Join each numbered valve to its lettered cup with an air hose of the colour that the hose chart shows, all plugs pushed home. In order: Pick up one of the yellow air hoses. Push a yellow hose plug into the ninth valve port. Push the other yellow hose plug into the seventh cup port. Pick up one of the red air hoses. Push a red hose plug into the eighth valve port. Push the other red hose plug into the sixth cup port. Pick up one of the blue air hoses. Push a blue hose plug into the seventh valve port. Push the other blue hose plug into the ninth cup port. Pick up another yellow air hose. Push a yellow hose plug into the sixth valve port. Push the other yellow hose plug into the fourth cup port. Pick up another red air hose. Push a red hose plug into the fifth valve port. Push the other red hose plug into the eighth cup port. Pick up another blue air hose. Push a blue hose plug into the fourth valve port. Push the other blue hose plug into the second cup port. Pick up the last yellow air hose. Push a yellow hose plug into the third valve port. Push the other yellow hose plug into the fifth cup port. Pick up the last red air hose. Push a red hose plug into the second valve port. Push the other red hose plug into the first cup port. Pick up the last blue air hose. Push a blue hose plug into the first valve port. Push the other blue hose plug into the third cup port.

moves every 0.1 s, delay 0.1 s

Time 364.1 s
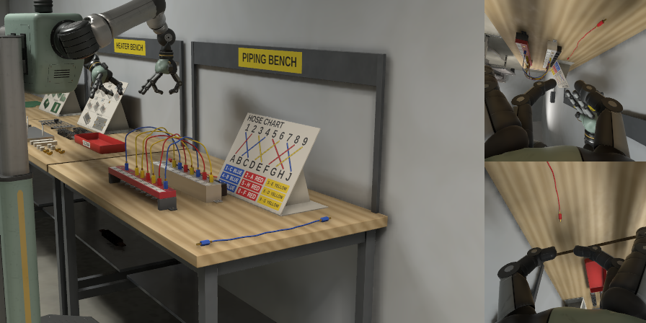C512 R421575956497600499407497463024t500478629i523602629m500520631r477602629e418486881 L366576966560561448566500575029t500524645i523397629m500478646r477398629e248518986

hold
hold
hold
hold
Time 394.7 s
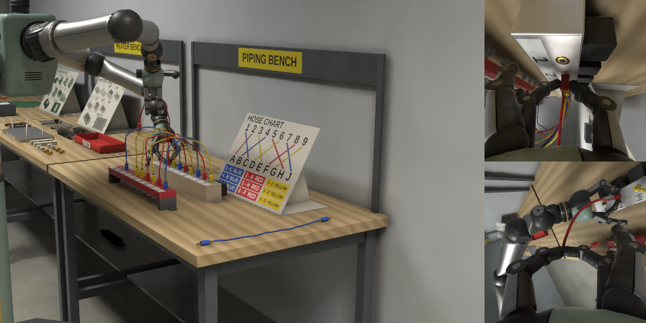C512 R418568875491574566509567426000t500489629i523577645m500505631r477578645e414504753 L431630879524576440591505542010t500514644i523422645m500486647r477422645e348545949

Lt500498499m500503499
Lt500497499
Lm500504499
hold
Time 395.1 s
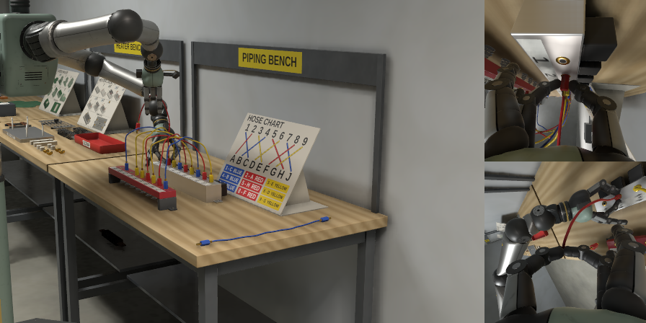C512 R418568875491574566509567426000t500489629i523577645m500505631r477578645e414504753 L430630879524576440591505542010t500514644i523422645m500486647r477422645e348545949

Lt500496499m500505499
hold
Lm500505498
hold
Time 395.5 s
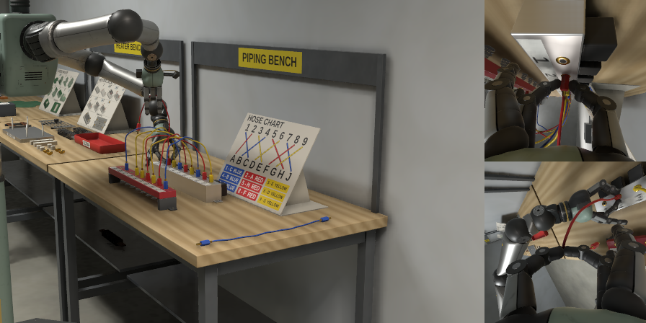C512 R418568875491574566509567426000t500489629i523577645m500505631r477578645e414504753 L430630879524576440591505542009t500514644i523422645m500487647r477422645e348545949

Lt500495498m500506497
hold
hold
Lt500495498m500507498
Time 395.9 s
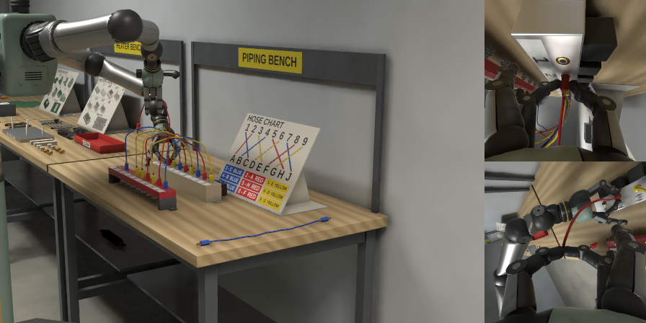C512 R418568875491574566509567426000t500489629i523577645m500505631r477578645e414504753 L430630879524576440591505542009t500513644i523422645m500487646r477422645e348545949

Lt500494498
hold
hold
Lm500508497
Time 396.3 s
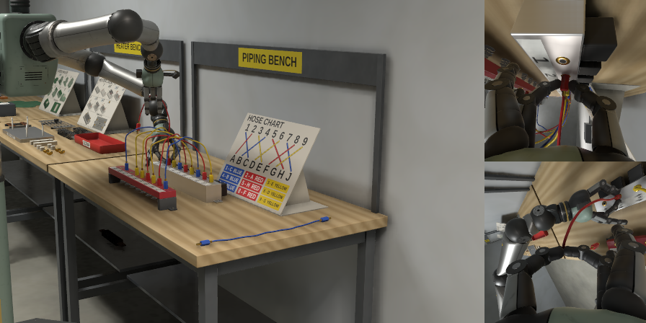C512 R418568875491574566509567426000t500489629i523577645m500505631r477578645e414504753 L430630879524576440591505542009t500513644i523422645m500487646r477422645e348545949

hold
Lt500493498
Lt500493497m500509497
hold
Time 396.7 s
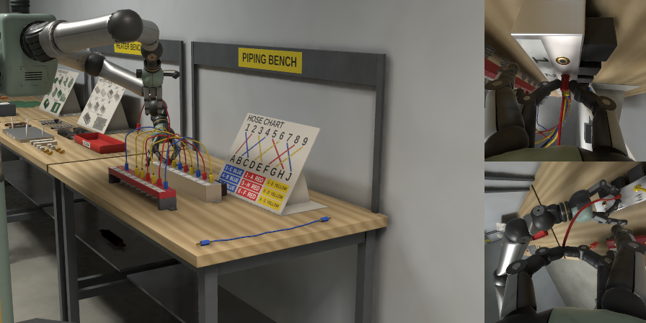C512 R418568875491574566509567426000t500489629i523577645m500505631r477578645e414504753 L430630879524576440591505542009t500513644i523422645m500487646r477422645e348545949

hold
Lt500493497m500510496
hold
hold
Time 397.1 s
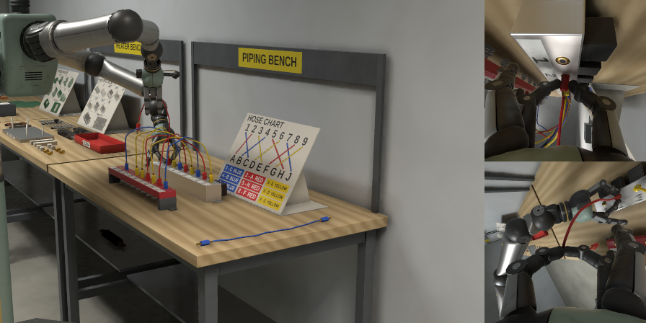C512 R418568875491574566509567426000t500489629i523577645m500505631r477578645e414504753 L430630879524576440591505542009t500513644i523422645m500487646r477422645e348545949

Lt500492497
Lm500511496
hold
Lt500496497m500507496
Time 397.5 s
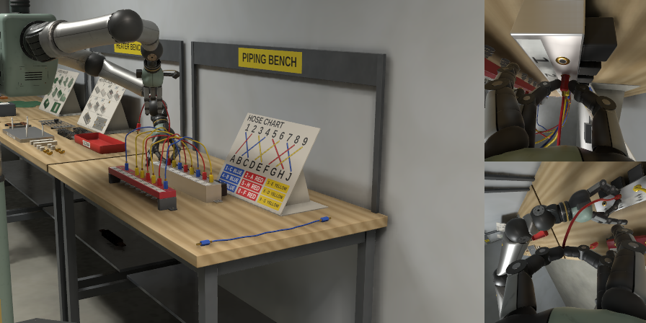C512 R418568875491574566509567426000t500489629i523577645m500505631r477578645e414504753 L430630879524576440591505542008t500513644i523422645m500487646r477422645e348545949

Lt500501498i500493497m500502497r500493496
L498500500t500505498i500486492m500499497r500486492
Lt500507499i500486492m500497498r500481488
Lt500508500i500487491m500495499r500485490
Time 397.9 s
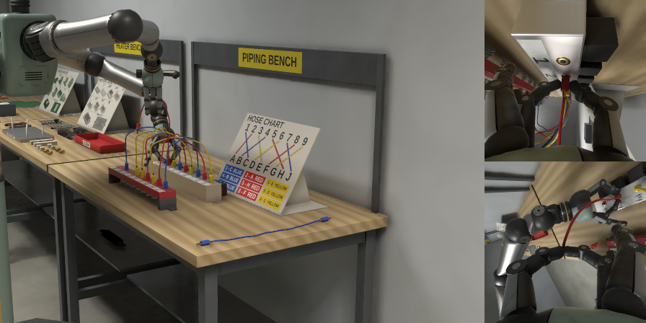C512 R418568875491574566509567426000t500489629i523577645m500505631r477578645e414504753 L430630879524576440591505542011t500515643i523416642m500487645r477416642e348545949

Lt500506502i500489492m500494502r500489492
Lt500504502i500491494m500494503r500494495
Li500494496
L498497502t500501501i500496497r500499499
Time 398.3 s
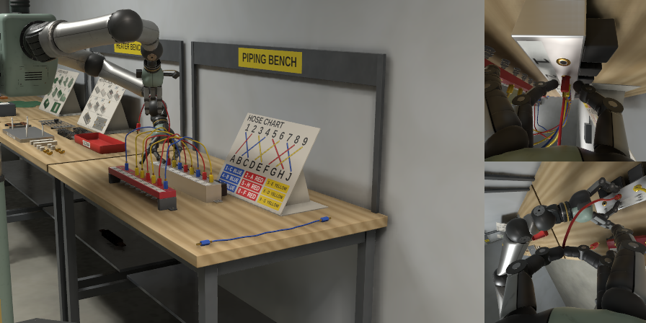C512 R418568875491574566509567426000t500489629i523577645m500505631r477578645e414504753 L430630879524576440591505542025t500523644i523401632m500480645r477399630e348545949

L497494504r500496496
L494489508500499500500m500499500r500496496
L490484513500498500500
R498499501 L482482517500496500500r500497498
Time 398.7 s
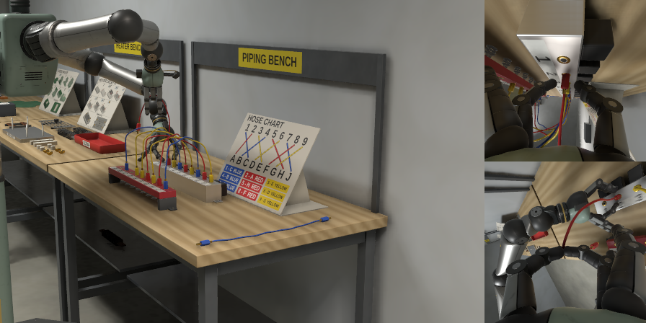C512 R418568875491574566509567426000t500489629i523577645m500505631r477578645e414504753 L429628881524576440590505543028t500524645i523398629m500479646r477400631e347544952

L473482520500493501500
L465483520501490502500e469493533
L460484517501487503500
L457482511501484503500
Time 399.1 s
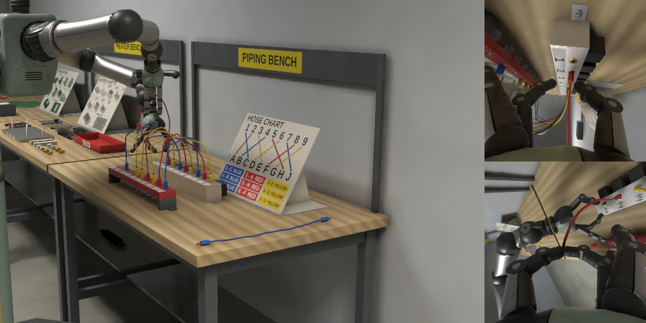C512 R418568876491574566509567426000t500489629i523577645m500505631r477578645e414504753 L419621889529577444585505552028t500524645i523397629m500478646r477398630e336541965

L457479504501484503500
L461473497501484503500
L467468490501484503500
L476465484502484503500
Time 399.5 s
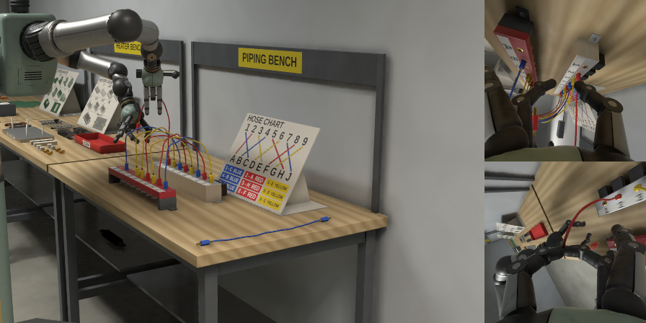C512 R418568876491574566509567426000t500489629i523577645m500505631r477578645e414504753 L402611891539579453570508571028t500524645i523397629m500478646r477397629e321539976

L485462480502483503500e522477493
L492462478501484503500
L497464479501486503500
L499472483501489502500
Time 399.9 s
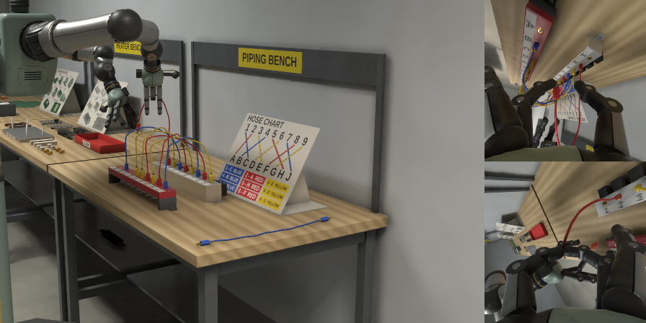C512 R418568876491574566509567426000t500489629i523577645m500505631r477578645e414504753 L395595884546582466550509586028t500524645i523397629m500478646r477397629e327530974

L499480489501492501500
L498489495500496501500
L498495499500499501500
hold
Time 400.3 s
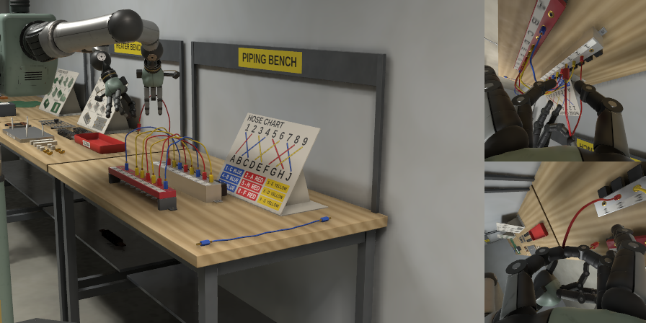C512 R418568875491574566509567426000t500489629i523577645m500505631r477578645e414503753 L395586878548583472538509592028t500524645i523397629m500478646r477397629e337522968

hold
hold
hold
hold
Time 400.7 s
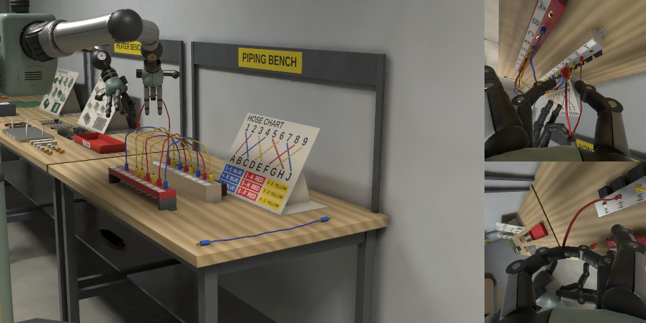C512 R418568876491574566509567426000t500489629i523577645m500505631r477578645e414504753 L395586879548583472538509592028t500524645i523397629m500478646r477397629e337522968

hold
hold
hold
hold
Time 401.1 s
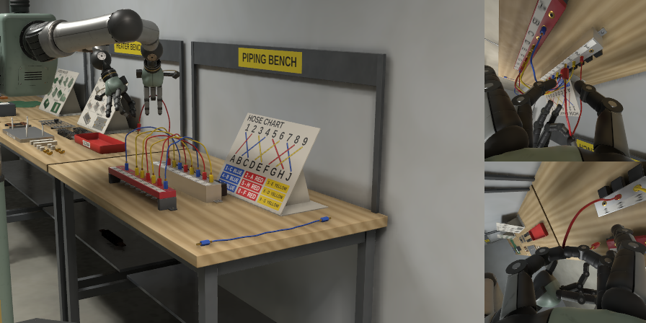C512 R418568875491574566509567426000t500489629i523577645m500505631r477578645e414504753 L395586878548583472538509592028t500524645i523397629m500478646r477397629e337522968

hold
hold
hold
hold
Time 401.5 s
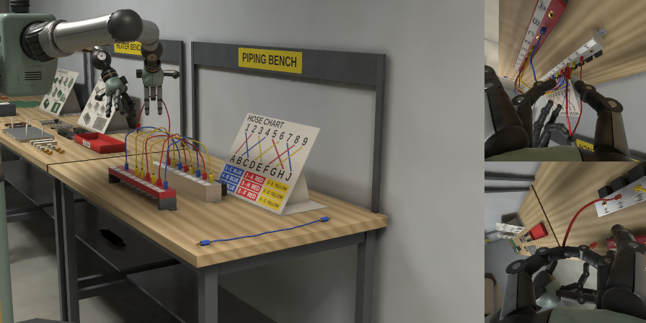C512 R418568875491574566509567426000t500489629i523577645m500505631r477578645e414504753 L395586878548583472538509592028t500524645i523397629m500478646r477397629e337522968

hold
hold
hold
hold
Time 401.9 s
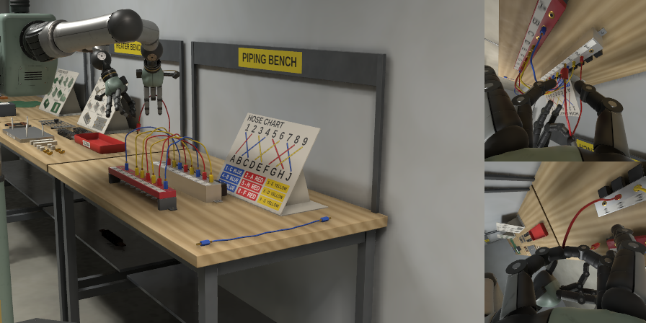C512 R418568875491574566509567426000t500489629i523577645m500505631r477578645e414504753 L395586878548583472538509592028t500524645i523397629m500478646r477397629e337522968

hold
hold
hold
hold
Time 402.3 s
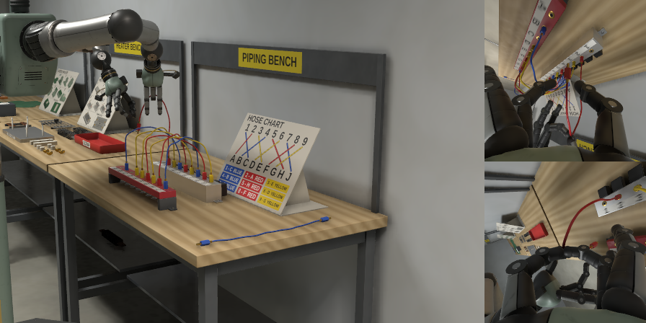C512 R418568875491574566509567426000t500489629i523577645m500505631r477578645e414504753 L395586878548583472538509592028t500524645i523397629m500478646r477397629e337522968

hold
hold
hold
hold
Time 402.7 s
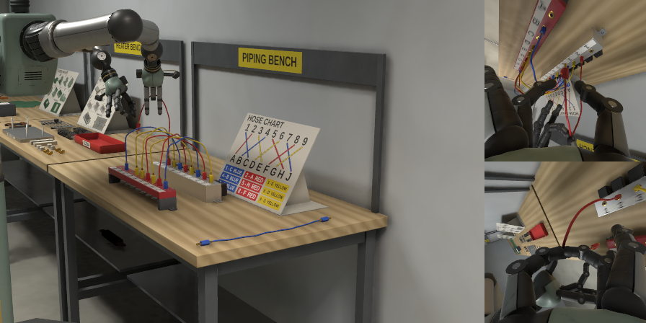C512 R418568875491574566509567426000t500489629i523577645m500505631r477578645e414504753 L395586878548583472538509592028t500524645i523397629m500478646r477397629e337522968

hold
hold
hold
hold
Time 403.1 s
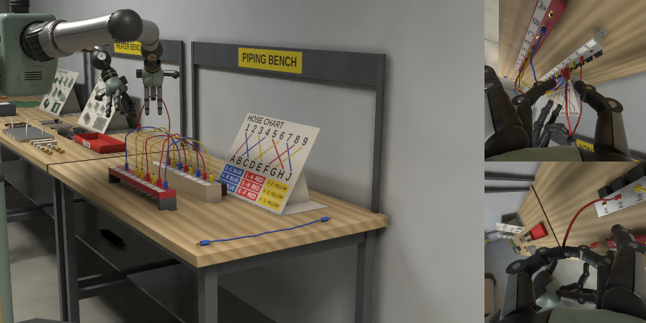C512 R418568875491574566509567426000t500489629i523577645m500505631r477578645e414504753 L395586878548583472538509592028t500524645i523397629m500478646r477397629e337522968

hold
hold
hold
hold
